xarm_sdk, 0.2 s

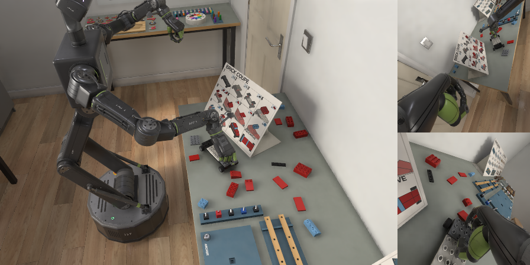R 592 -368 39, 0 -1 -100, 45 -89 1, 20, tips 17 23 106, 17 70 107, 7 45 62, -10 43 56, -22 42 51. L 445 269 324, 0 0 -100, -77 64 -1, 0, tips 17 -42 106, 20 -51 108, 7 -45 64, -10 -42 57, -21 -42 52. Base. Camera 389 -1266 1061, 7 73 -68, 99 -14 -5
right.set_servo_cartesian([592.5, -368.2, 39.3, 179.7, 0.3, 26.6])
right.set_gripper_position(174)
right.move_thumb(16.8, 23.0, 106.2)
right.move_index(16.9, 70.4, 107.2)
right.move_middle(6.6, 44.9, 62.4)
right.move_ring(-9.8, 42.6, 56.2)
right.move_little(-22.1, 41.6, 51.1)
left.set_servo_cartesian([445.5, 268.9, 324.5, -179.7, -0.1, -130.0])
left.set_gripper_position(0)
left.move_thumb(17.3, -42.0, 106.4)
left.move_index(19.5, -50.9, 107.6)
left.move_middle(6.8, -44.6, 64.2)
left.move_ring(-9.7, -42.3, 57.0)
left.move_little(-21.5, -41.5, 51.5)
base.move(0.0, 0.0, 0.0)

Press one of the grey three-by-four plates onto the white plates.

right.set_servo_cartesian([592.2, -367.5, 38.2, 179.7, 0.3, 26.6])
right.set_gripper_position(42)
right.move_thumb(16.8, 27.9, 104.3)
right.move_index(17.9, 64.4, 105.1)
right.move_ring(-9.9, 42.8, 56.1)
right.move_little(-21.6, 41.6, 51.6)
left.set_servo_cartesian([445.6, 268.8, 324.4, -179.8, -0.2, -130.0])
left.move_thumb(21.2, -62.0, 91.4)
left.move_index(23.4, -32.0, 92.6)
left.move_middle(6.8, -44.6, 64.3)
left.move_ring(-9.8, -42.3, 57.0)
left.move_little(-21.9, -41.5, 51.9)
